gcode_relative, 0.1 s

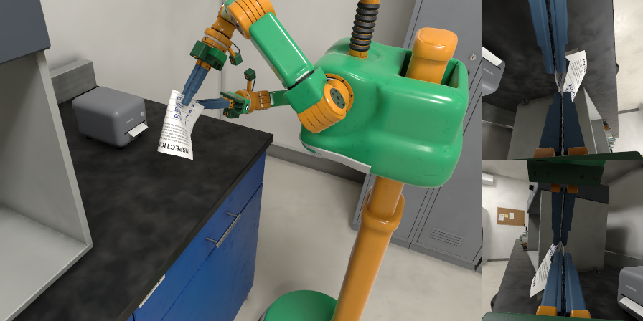R 395 86 175, 36 90 23, 93 -37 -3, 2. L 408 133 206, 22 59 -78, -94 35 0, 2. Camera -62 835 610, 34 -75 -57, -90 -44 4

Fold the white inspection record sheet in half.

T1 G91 G1 X0.0 Y0.0 Z0.0 A0.0 B0.0 C0.0 S16.7
T2 G91 G1 X0.3 Y-0.2 Z-0.3 A0.0 B0.0 C0.0 S0.0
